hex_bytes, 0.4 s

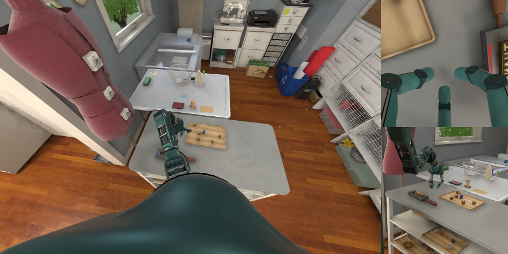R -89 726 436, -2 100 -5, -84 -5 -54, 29, tips 0 -26 152, 22 13 153, -15 9 153. Base. Camera 1540, 0 82 58, 100 0 0

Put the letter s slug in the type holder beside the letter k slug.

6D64E67D084D7BE958CD5800800800800800800800800800800800800
